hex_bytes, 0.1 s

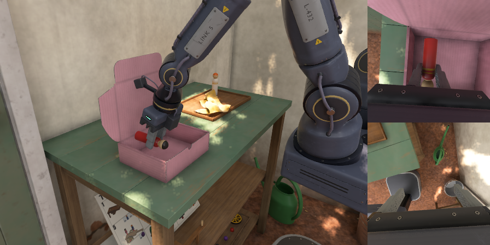R 556 170 1228, 0 100 0, 73 0 69, 110. L -80 353 653, -28 94 20, 58 0 81, 27. Base. Camera 427, 0 41 91, 100 0 0

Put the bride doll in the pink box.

8008008008008008000007DE7F888C800800800CEE800800800
